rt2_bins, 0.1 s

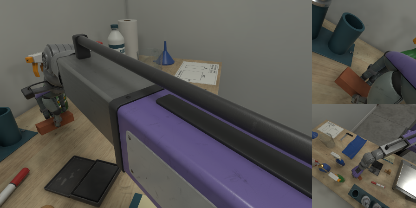R 722 -375 63, -1 0 -100, 95 -33 0, 22, tips 17 27 122, 22 65 123, 4 64 123, -12 63 119, -28 61 108. Camera 278 4 405, 27 -82 -50, -95 -31 -1

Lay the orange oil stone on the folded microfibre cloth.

0 117 119 132 129 127 115 237 128 128 128 128 128 128 128 128 128 128 128 128 128 128 128
